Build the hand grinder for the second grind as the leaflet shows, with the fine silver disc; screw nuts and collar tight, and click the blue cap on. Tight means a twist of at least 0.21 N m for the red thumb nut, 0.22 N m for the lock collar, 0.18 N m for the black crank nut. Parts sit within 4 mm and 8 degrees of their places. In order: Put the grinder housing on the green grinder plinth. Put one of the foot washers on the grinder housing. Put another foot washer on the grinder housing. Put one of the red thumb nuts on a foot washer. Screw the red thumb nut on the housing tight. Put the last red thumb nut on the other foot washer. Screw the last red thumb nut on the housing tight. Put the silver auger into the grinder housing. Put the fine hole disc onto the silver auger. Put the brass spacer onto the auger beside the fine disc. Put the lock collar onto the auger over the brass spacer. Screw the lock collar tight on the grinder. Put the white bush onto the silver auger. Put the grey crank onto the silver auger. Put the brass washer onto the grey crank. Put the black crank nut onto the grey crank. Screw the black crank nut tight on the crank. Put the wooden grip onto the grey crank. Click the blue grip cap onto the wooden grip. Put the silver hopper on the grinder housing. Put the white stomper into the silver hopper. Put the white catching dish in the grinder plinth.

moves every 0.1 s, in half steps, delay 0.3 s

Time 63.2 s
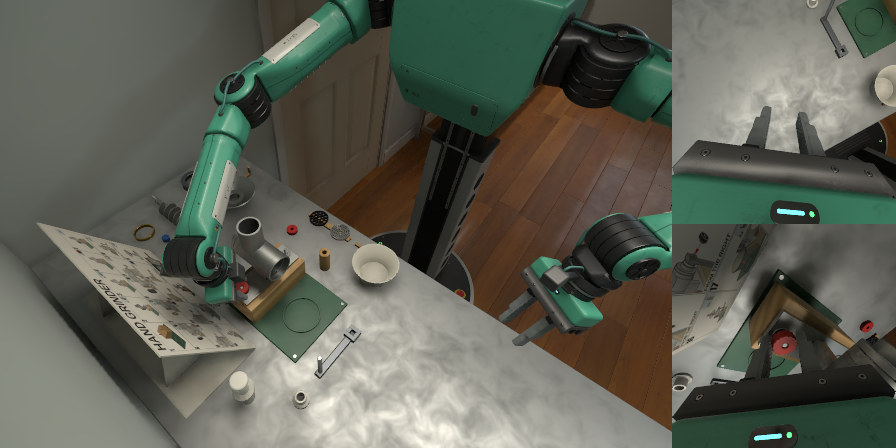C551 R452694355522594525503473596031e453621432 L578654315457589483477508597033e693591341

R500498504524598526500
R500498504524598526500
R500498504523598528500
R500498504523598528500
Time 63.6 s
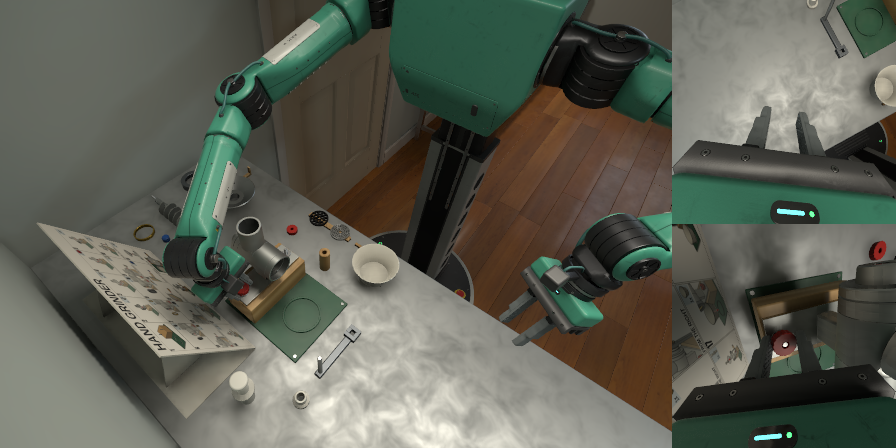C551 R452694355522594526570466562031e453621432 L578654315457589483477508597033e693591341

R500498504521598528500
R500498504521596530500
R500498504523598530500
R500498504523598528500
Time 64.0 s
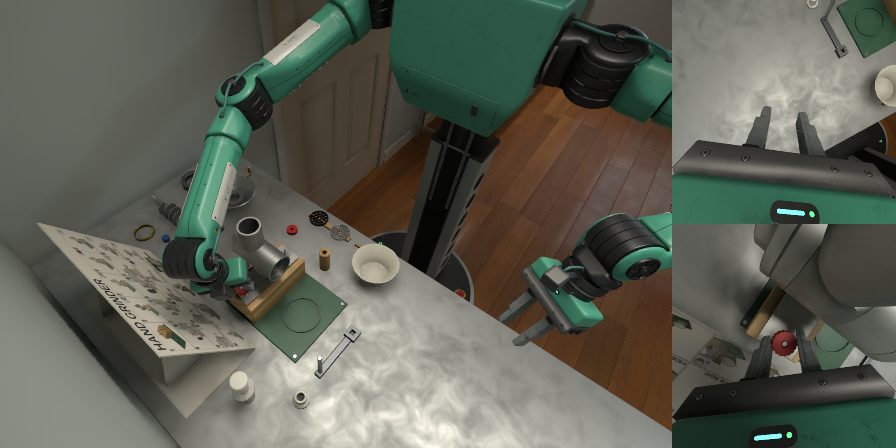C551 R452694355523594526597478493031e453622432 L578654315457589483477508597033e693591341

R500500504524598526500
R500500504524598526500
R498500504525598529500
R498498504525596531500e511506489
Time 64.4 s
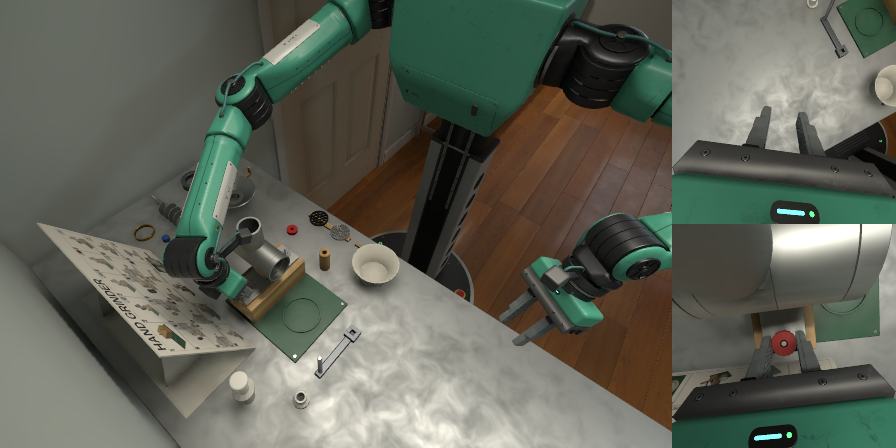C551 R452694355523594525569503428030e453622432 L578654315457589483477508597033e693591341

R500498504527598531500
R500498504525598529500
R499498506526598527500
R499498506524598524500
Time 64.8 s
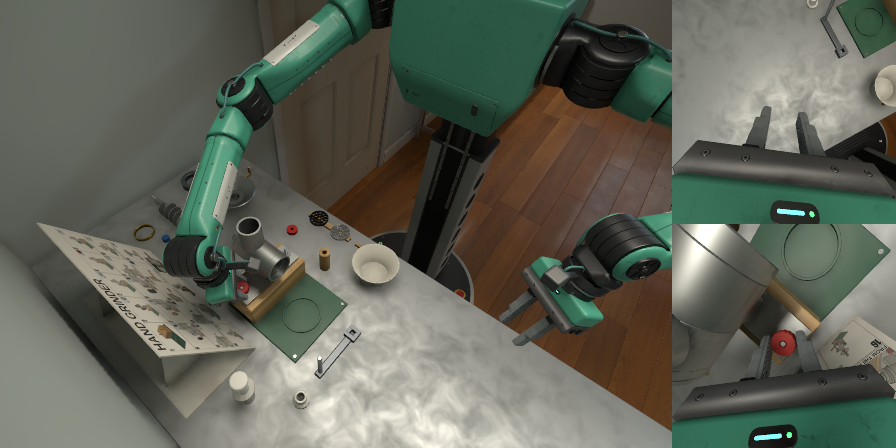C551 R452694355521595525501525403031e453623433 L578654315457589483477508597033e693591341

R499498506524598524500
R499498506524598526500
R499498506523596528500
R499498506522590526500
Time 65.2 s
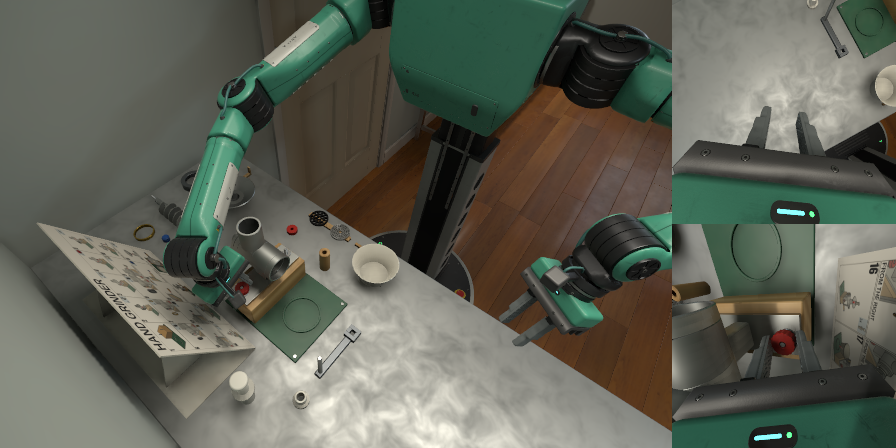C551 R452694355522594525432533435031e454624433 L578654315457589483477508597033e693591341

R499498506515558515500
R499498506505522507500
hold
hold
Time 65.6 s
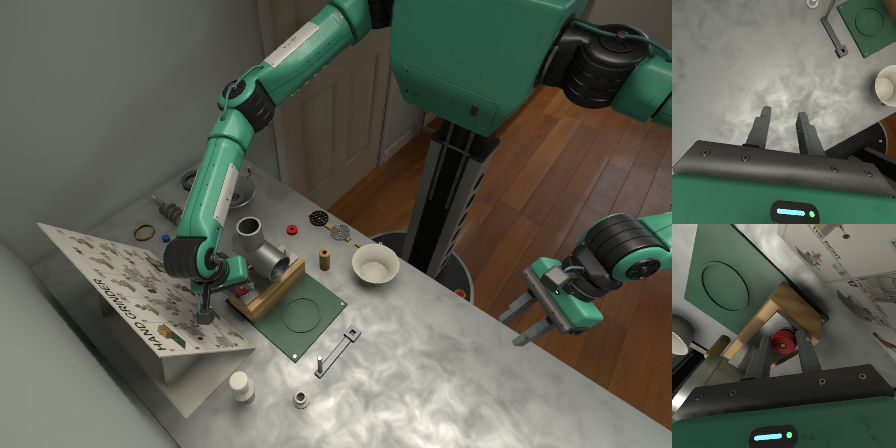C551 R452694356522594526404525490031e454624433 L578654315457589483477508597033e693591341

R499498506500498502516
hold
hold
hold
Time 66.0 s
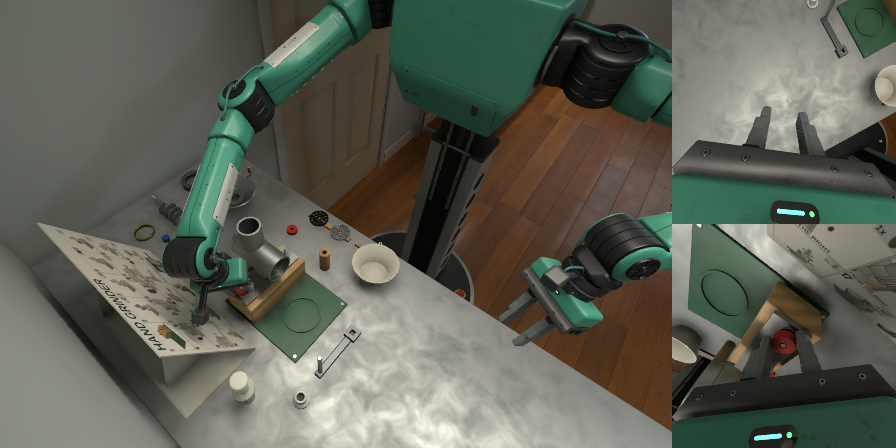C551 R452694356522594526403525492032e454624433 L578654315457589483477508597033e693591341

R502498502498492498500
R502498502491460489500
R500498502484424478500
R500498502478406474500
